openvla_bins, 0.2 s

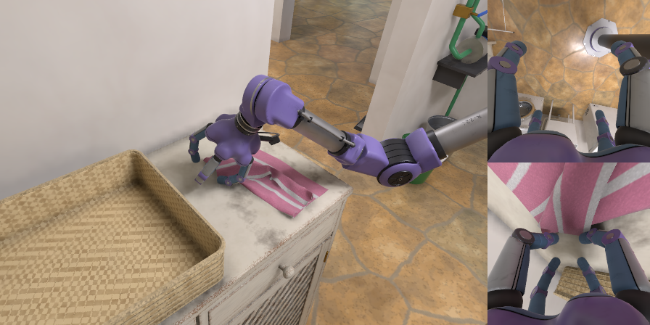R -86 13 906, -50 53 69, -41 55 -72, 60, tips 0 -40 179, 40 0 179, 0 40 179, -40 0 179. L 521 267 220, -4 77 64, -22 -63 74, 195, tips 0 110 179, 110 0 179, 0 -110 179, -110 0 179. Camera 1632, 4 -77 -64

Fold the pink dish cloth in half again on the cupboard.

129 125 129 112 133 126 78 128 128 128 128 128 128 128 128 128 128 128 128 128 128 128 128 128 128 255 128 128 128 128 128 128 128 128 128 128 128 128
